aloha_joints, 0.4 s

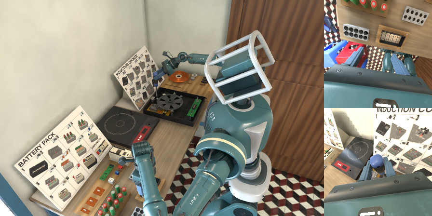R joints 73 74 -71 89 -67 40 -33, 591 -371 1024, 70 47 -53, 57 -82 1, 32. L joints 64 81 -55 134 -86 99 52, 312 312 970, 0 -1 -100, 1 -100 1, 80. Torso joints 372. Base. Camera -23 805 1856, 34 -69 -64, -91 -41 -4
[1.111, 1.417, -0.959, 2.332, -1.508, 1.726, 0.907, 0.73, 1.275, 1.298, -1.242, 1.555, -1.174, 0.691, -0.582, 0.29, 0.372, 0.000, 0.000, 0.000]

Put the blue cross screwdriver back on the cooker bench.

[1.111, 1.415, -0.959, 2.330, -1.509, 1.727, 0.907, 0.73, 1.333, 1.331, -1.328, 1.711, -1.623, 0.596, 0.000, 0.00, 0.372, 0.000, 0.000, 0.000]
